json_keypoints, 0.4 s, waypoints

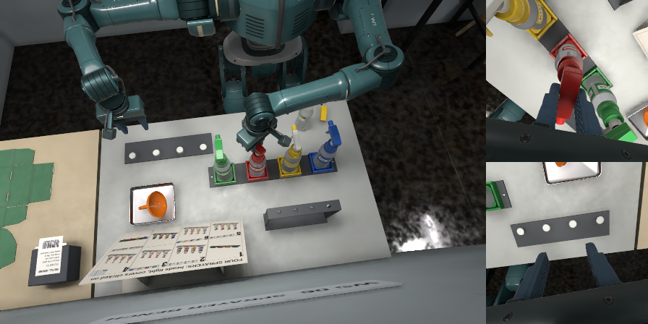R 331 -443 277, 0 0 -100, 8 -100 0, 50. L 413 -96 228, 0 0 -100, 58 -82 0, 21. Base. Camera 749 -167 1021, -34 3 -94, 13 99 -1
{"right": {"points": [330.9, -443.6, 396.6, 327.9, -408.6, 276.7, 333.7, -478.1, 276.6]}, "left": {"points": [412.2, -96.3, 348.3, 424.2, -112.9, 228.3, 400.8, -79.6, 228.3]}, "base": [0.0, 0.0, 0.000]}

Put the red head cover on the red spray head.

{"right": {"points": [331.5, -443.8, 396.7, 328.0, -408.7, 276.8, 334.1, -478.2, 276.6]}, "left": {"points": [412.2, -96.3, 342.3, 418.3, -104.4, 222.3, 406.8, -88.1, 222.3]}, "base": [0.1, 0.2, 0.000]}
